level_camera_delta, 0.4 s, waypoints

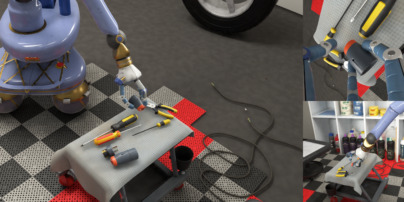R 22 945 1055, 38 83 -42, -55 56 61, 49, tips 0 -41 146, 25 11 149, -26 11 150. Camera 1346, 5 66 75, 100 -8 0

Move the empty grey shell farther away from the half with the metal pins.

R502525500500500500485t500500500i489499497m512498497
